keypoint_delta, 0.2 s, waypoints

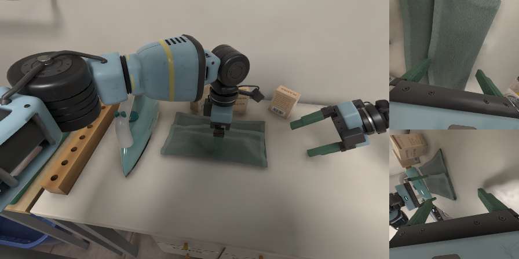R 292 394 312, -74 66 11, 63 75 -20, 108. L 66 418 343, -2 99 -13, -15 -13 -98, 110. Base. Head 9 49. Camera 1281, 0 75 66, 100 0 0

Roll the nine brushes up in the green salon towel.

R500500500 L500503503500498497500502496 B500500500 E501500
